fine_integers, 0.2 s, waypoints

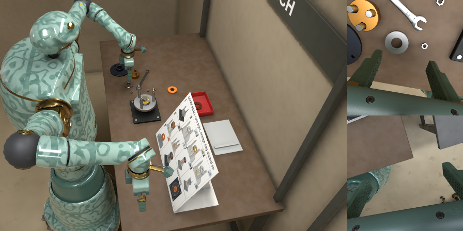R 330 -465 319, 1 0 -100, 0 -100 0, 110. L 308 367 102, -1 0 -100, 9 -100 0, 69. Base. Camera 322 -1011 1290, 12 66 -74, 99 -12 5
32956,-46477,31946,31404,39,86,11000,30847,36683,10205,31364,1391,-138,6883,0,0,0

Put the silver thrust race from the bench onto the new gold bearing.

32977,-46493,31931,31396,38,79,11000,30136,38321,7290,31394,1409,-85,6883,0,-23,3
